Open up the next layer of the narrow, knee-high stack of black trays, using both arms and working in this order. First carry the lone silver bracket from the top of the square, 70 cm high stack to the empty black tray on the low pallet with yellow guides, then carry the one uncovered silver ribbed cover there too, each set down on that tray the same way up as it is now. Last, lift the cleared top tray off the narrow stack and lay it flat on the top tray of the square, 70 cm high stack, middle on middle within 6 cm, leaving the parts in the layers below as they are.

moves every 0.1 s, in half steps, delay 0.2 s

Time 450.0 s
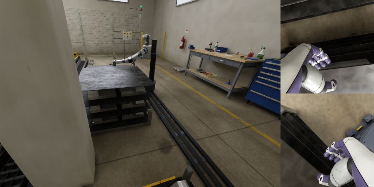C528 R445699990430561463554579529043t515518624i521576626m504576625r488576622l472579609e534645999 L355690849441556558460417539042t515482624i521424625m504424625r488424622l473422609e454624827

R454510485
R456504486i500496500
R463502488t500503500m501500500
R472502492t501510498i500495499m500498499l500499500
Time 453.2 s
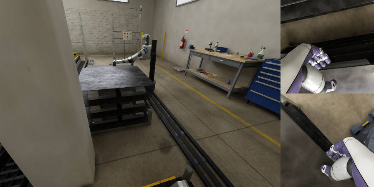C528 R439705985429560463553580528003t516540623i520559624m504557626r488561622l472559608e529650999 L355690848441556558460417539042t515482624i521424625m504424625r488424622l473422609e454624827

R602498500501502496500
R601500501
R601500501501502496500
R602498500501502496500
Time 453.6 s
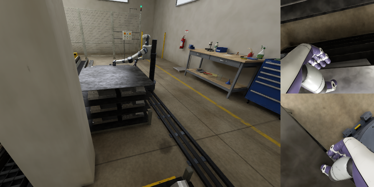C528 R458705985429560464553580528003t516540623i520559624m504557626r488561622l472558608e543644999 L355690849441556558460417539042t515482624i521424625m504424625r488424622l473422609e454624827

R604498500
R602500500501502496500
R601500501
R591498497499500496500e568462502
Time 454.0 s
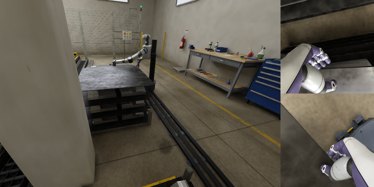C528 R477705985428560465554580527003t516540623i520559624m504557626r488561622l472558608e556636999 L355690849441556558460417539042t515482624i521424625m504424625r488424622l473422609e454624827

R574498494e602496458
R556498498e632522412
R551498501501500496500t502529484i500485494m501487492r500494498l501500501e642524382
R556500504e635514365
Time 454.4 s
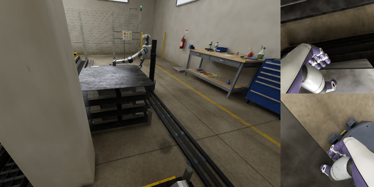C528 R492705985427560465554580526003t516540623i520559624m504557626r488561622l472558608e570631999 L355690849441556558460417539042t515482624i521424625m504424625r488424622l473422609e454624827

R559500503501502496500e616500365
R547500504e574492406
R528498504503500495500t502529485r500493497l500499500e533492459
R513498502
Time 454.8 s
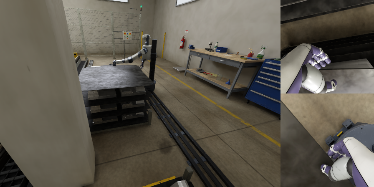C528 R501705985427560466554580525003t516540623i521559624m505557626r488560622l473558609e596634999 L355690849441556558460417539042t515482624i521424625m504424625r488424622l473422609e454624827

hold
hold
R500500500500500500500m500486492l500498500
hold
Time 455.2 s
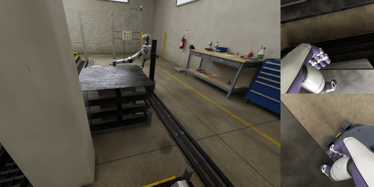C528 R503705985427560467554580526003t516540623i521559624m505557626r487560622l473557609e601634999 L355690849441556558460417539042t515482624i521424625m504424625r488424622l473422609e454624827

hold
hold
Rt501521491i500490497m499490495r501495498
Rt500506498i500497499m500497499r500499500l500499500
Rt500499500i500501500m500501500r500501500l500502500
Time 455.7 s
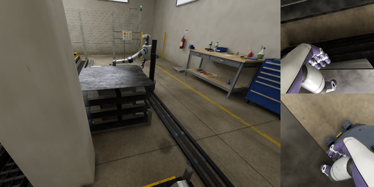C528 R503705985427559467554581526003t516540623i521559624m505557626r487560622l473556609e601634999 L355690849441556558460417539042t515482624i521424625m504424625r488424622l473422609e454624827

Rt500497500i500503500m501503500r500504500
Rt500494500i500505500m501506499r500504499l500504500
Rt499481500i500518500m500515499r500515499l500516500
Rt499480501i500517501m499515499r500511500l500514500
Rt499487501i500509501m499510500l501510500
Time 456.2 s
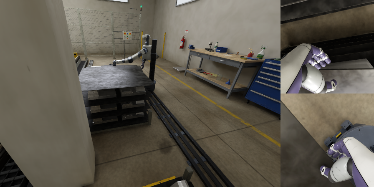C528 R503705985427560467554580526012t516535623i521564624m506562626r487564621l473560610e601634999 L355690849441556558460417539042t515482624i521424625m504424625r488424622l473422609e454624827

Ri500498501m499503500l500507499
Rt500501500
R509500502499500498500t500499500i500499500m499502500r500502500l499505500
R535498506501500496500e524470497
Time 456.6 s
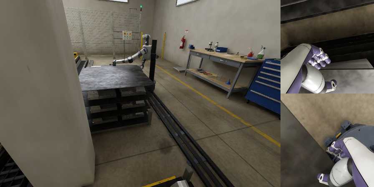C528 R503705985427560467554580526041t515519625i521575626m505574625r487574622l473574609e600634999 L355690849441556558460417539042t515482624i521424625m504424625r488424622l473422609e454624827

R558498512e543446489
R553496517e539442497
R536496522e522452510
R520494525e518468499
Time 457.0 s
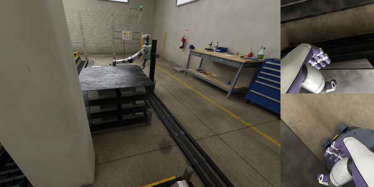C528 R511705987429562467556579526042t515518624i521575626m504576625r487576622l472578609e605628999 L355690849441556558460417539042t515482624i521424625m504424625r488424622l473422609e454624827

R519496528e532486446
R521494529e543512366
R520488546500500500500e533526346
R511478576e508526403
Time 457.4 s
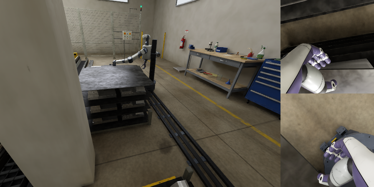C528 R516704992429562467556579526042t515518624i521575626m504576625r487576622l472578609e610621999 L355690849441556558460417539042t515482624i521424625m504424625r488424622l473422609e454624827

R497472601e489532470
R486468611e474548497
R476466608e458566506
R467462604e450564530
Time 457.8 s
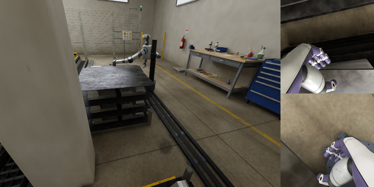C528 R517699999429561466556579526043t515518624i521575626m504576625r487576622l472578609e613626990 L355690849441556558460417539042t515482624i521424625m504424625r488424622l473422609e454624827

R460462604e451546565
R459462605e456524589
R450466597500496500500e450516597
R433472583500492500500
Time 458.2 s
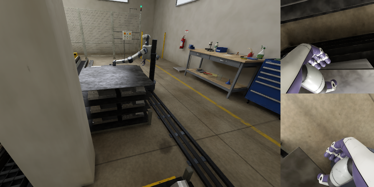C528 R510691999429561466556579526043t515518624i521575626m504576625r487576622l472578609e604638997 L355690849441556558460417539042t515482624i521424625m504424625r488424622l473422609e454624827

R414486560500484500500
R396496538499476502500e420500610
R387504522499472502500
R383506515499472502500
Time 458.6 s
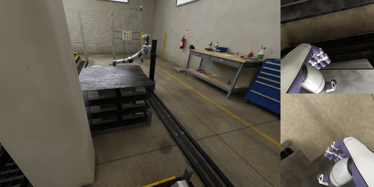C528 R496687999431561460553579530043t515518624i521575626m504576625r487576622l472578609e592641999 L355690849441556558460417539042t515482624i521424625m504424625r488424622l473422609e454624827

R381506513499472502500
R381506515499470502500e381502563
R382506517499470502500e377504548
R382506517499470502500e371504535
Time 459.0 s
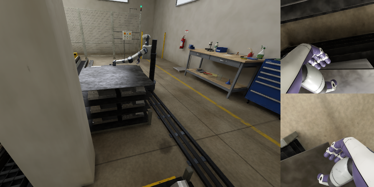C528 R472688999440559446545581538043t515518624i521575626m504576625r487576622l472578609e572640999 L355690849441556558460417539042t515482624i521424625m504424625r488424622l473422609e454624827

R379506516501472502500e367504524
R379506516501472502500e361504509
R381506513499472502500e357500497
R381506513499472502500e352490486
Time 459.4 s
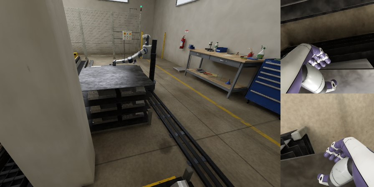C528 R448689999452558434535582546043t515518624i521575626m504576625r487576622l472578609e546641999 L355690849441556558460417539042t515482624i521424625m504424625r488424622l473422609e454624827

R383506513499472502500e347478479
R389504513501474502500e350464473
R403504511501478502500
R419502508501482502500
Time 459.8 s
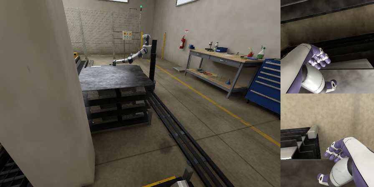C528 R425691999466556424524583551043t515518624i521575626m504576625r487576622l472578609e516639999 L355690849441556558460417539042t515482624i521424625m504424625r488424622l473422609e454624827

R443502505501488502500
R471502500
R492502500502498499500
hold
